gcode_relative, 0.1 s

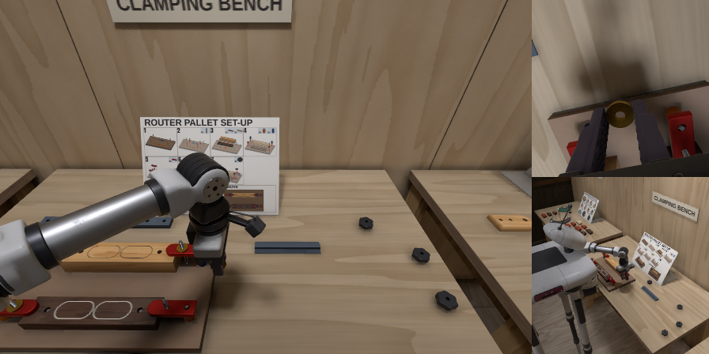R 579 97 117, 1 -1 -100, -100 1 -1, 25. Base. Head 0 37. Camera 257 0 580, 80 0 -60, 0 -100 0

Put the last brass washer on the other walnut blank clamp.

G91 G1 X-11.2 Y20.5 Z0.4 A0.0 B0.0 C0.0 S0.0
